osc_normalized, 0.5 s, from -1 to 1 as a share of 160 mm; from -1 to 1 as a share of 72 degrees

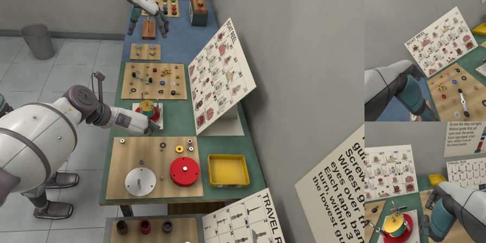R 597 -106 84, 23 50 -84, 89 -46 -4, 10, tips 24 37 134, 26 80 136, 9 54 93. L 606 302 187, -1 0 -100, -100 1 1, 119, tips 21 14 152, 30 -130 154, 6 -130 154. Base. Camera 643 -603 728, 11 62 -78, 99 -7 8

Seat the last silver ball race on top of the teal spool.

[0.045, 0.195, 0.314, -0.130, 0.074, -0.217, 0.84, 0.000, 0.000, 0.000, 0.000, 0.000, 0.000, 0.000, 0.000, 0.000, 0.000, 0.000, 0.000, 0.000, 0.000, 0.000, -1.00, 0.000, 0.000, 0.000, 0.000, 0.000, 0.000, 0.000, 0.000, 0.000, 0.000, 0.000, 0.000]
